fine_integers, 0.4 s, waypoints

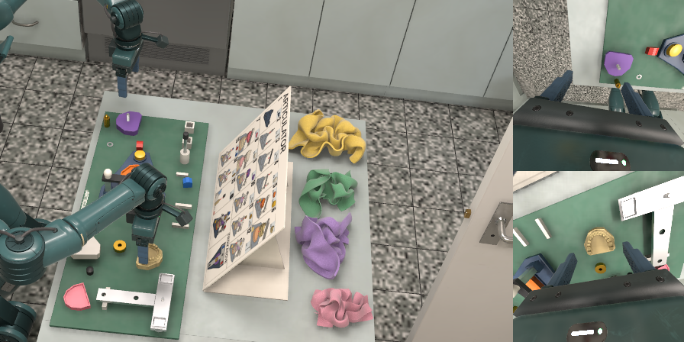R 514 -163 70, 0 0 -100, -7 -100 0, 84. L 395 298 122, 0 0 -100, -14 -99 0, 90. Base. Camera 672 -1226 1543, 4 66 -75, 99 6 10
51380,-16301,6974,-31351,1141,-9,8421,39525,29757,12207,-31342,2144,-2,8950,0,0,0

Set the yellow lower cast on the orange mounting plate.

51061,-16562,2945,-31355,1145,-3,8021,39529,29753,12206,-31342,2142,-1,8950,-13,-23,3
